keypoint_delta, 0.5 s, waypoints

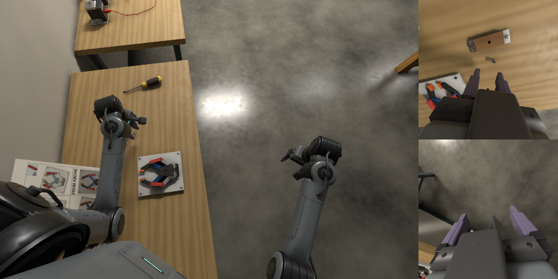R 348 765 172, 0 100 0, 85 0 -53, 94. L -328 767 315, 0 100 0, 30 0 95, 37. Base. Camera 835, 0 94 34, 100 0 0

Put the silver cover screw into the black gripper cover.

R500500500500500499500500499 L484509517495499503504500500
